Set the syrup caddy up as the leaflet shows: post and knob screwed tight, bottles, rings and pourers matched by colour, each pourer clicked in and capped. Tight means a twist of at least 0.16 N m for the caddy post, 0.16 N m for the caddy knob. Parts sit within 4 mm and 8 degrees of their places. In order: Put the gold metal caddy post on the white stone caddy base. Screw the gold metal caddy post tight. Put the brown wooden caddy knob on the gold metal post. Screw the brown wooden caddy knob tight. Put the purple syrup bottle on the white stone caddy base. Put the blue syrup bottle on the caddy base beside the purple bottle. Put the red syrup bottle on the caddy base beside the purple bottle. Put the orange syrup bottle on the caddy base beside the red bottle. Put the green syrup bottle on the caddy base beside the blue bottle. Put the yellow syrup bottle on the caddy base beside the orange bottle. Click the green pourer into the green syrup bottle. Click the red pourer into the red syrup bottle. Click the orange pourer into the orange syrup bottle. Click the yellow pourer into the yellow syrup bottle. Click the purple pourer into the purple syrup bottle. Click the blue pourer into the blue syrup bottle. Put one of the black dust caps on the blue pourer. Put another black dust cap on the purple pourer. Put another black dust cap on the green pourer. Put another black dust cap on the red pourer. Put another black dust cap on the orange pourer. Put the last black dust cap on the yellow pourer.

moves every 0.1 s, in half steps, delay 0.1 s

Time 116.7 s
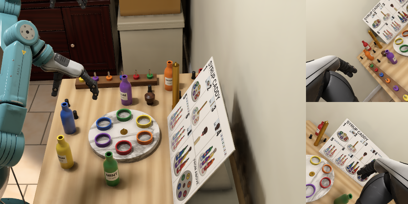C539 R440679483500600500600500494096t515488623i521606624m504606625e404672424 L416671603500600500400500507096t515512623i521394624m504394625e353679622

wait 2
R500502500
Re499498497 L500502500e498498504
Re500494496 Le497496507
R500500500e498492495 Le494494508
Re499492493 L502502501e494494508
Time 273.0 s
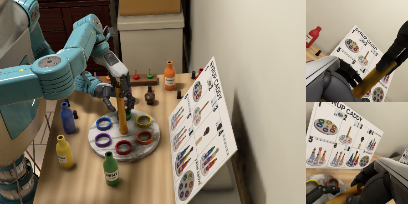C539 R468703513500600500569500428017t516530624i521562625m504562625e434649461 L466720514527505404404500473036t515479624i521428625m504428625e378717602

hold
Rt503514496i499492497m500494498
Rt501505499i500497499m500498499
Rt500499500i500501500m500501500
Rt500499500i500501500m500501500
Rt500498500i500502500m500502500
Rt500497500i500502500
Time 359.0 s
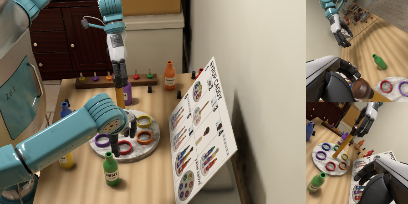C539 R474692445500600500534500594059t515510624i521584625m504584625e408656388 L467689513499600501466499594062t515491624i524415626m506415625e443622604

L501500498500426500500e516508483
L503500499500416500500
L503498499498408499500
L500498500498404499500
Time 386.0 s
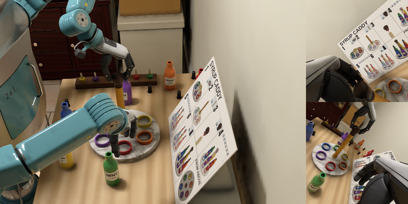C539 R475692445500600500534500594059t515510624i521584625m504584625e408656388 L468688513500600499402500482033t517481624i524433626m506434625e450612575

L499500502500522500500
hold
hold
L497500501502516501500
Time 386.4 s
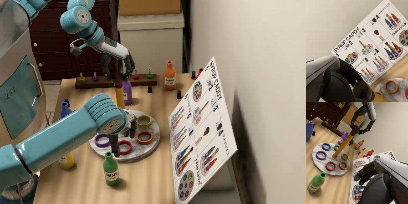C539 R474692445500600500534500594059t515510624i521584625m504584625e408656388 L467688512500600499400500495033t516481624i524433626m506434625e449613580

L497500501502532501500e492504532
L499502502499538502500
L498502504499538502500
L498502504500538500500
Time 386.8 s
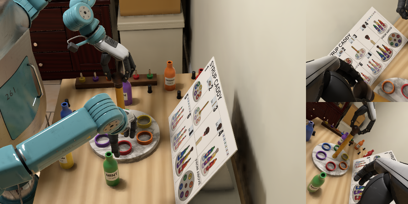C539 R474692445500600500534500594059t515510624i521584625m504584625e408656388 L467688512500600500402500517033t516481624i524433626m506434625e448614585

L498502504500538500500
L498500504500538500500e490512537
L498500504501538503500
L498500504502538501500
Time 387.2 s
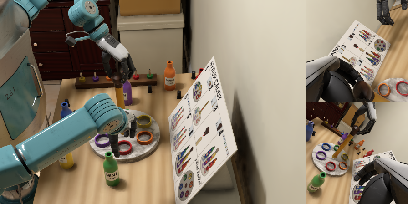C539 R475692445500600500534500594059t515510624i521584625m504584625e408656388 L467688512500600500410500544033t516481624i524433626m506433625e447618594

L498500504500538500500
L498500504499538502500
L498500504499538502500
L498500504500538500500e492510523
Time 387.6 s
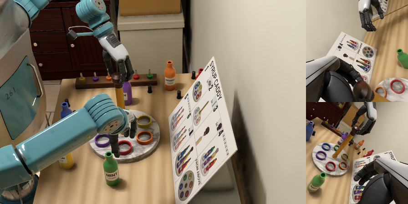C539 R475692445500600500534500594059t515510624i521584625m504584625e408656388 L467688513500600500426500568033t516481624i524433626m506433625e445621600

L500500504500538500500
L500500504502538501500
L500500504501538503500
L500500504501538503500t498486497i498512496
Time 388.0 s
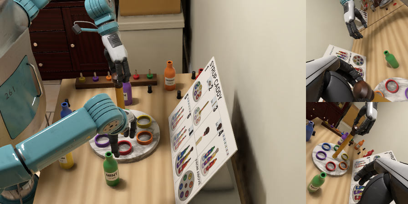C539 R474692444500600500534500594059t515510624i521584625m504584625e408656388 L467688513500600500448500586033t516480624i524432626m506433626e444624604

L500500504500538500500
L500500504500538500500
L499500506502538501500
L502500505502538501500
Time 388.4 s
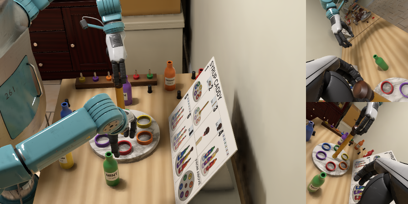C539 R474692445500600500534500594059t515510624i521584625m504584625e408656388 L467688513500600500478500597033t515480624i524432626m506432626e446629605

L502500505501538503500
L502500505499538502500
L502500505500538500500e511516490
L502500505502540501500
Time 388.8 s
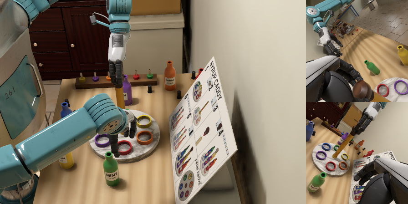C539 R474692445500600500534500594059t515510624i521584625m504584625e408656388 L467688513500600500502500600033t515480624i524432626m506432626e448633605

L502500505502540501500
L502500505502538501500
L503500503502538501500
L505500504502538501500
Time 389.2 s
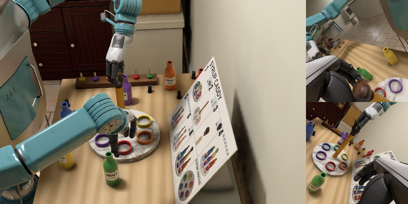C539 R474692445500600500534500594059t515510624i521584625m504584625e408656388 L467688513500600500530500595033t515480624i524432626m506432626e451636601

L505500504500538500500e516506474
L504500506500538500500
L504500506502538501500
L505502504502538501500
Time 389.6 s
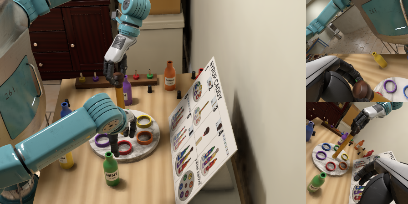C539 R474692445500600500534500594059t515510624i521584625m504584625e408656388 L467688513500600500555500583033t514480624i524432626m506432626e454638596

L505500504502540501500
L505500504502540501500
L505500504502538501500e513502466
L505502504500538500500
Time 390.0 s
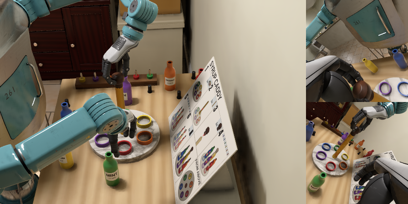C539 R474692445500600500534500594059t515510624i521584625m504584625e408656388 L467688513500600500577500564033t514480624i524432626m506432626e457641589

L506502505501536498500t501487498
L505500504503530499500
L505500504502522501500e505492476
L506500505502512501500
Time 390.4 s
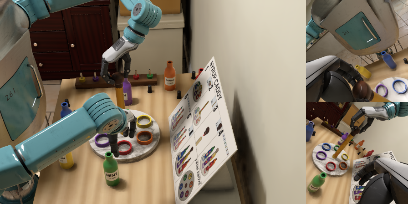C539 R474692445500600500534500594059t515510624i521584625m504584625e408657388 L467688513500600500590500544033t514480624i524432626m506432626e459641583

hold
L505502504
hold
hold
